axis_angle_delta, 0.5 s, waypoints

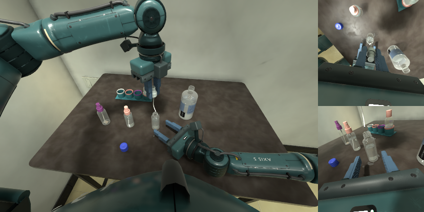R 391 17 40, 63 74 -21, 76 -65 0, 54. L 427 54 183, 0 0 -100, 77 -64 0, 22. Base. Head 5 45. Camera 110 7 441, 70 6 -71, 9 -100 0

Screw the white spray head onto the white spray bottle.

right position: 3.1 3.4 -0.5; rotation: -0.36 -0.87 -0.35 0.1
left position: 0.0 0.0 0.0; gripper: 0.0
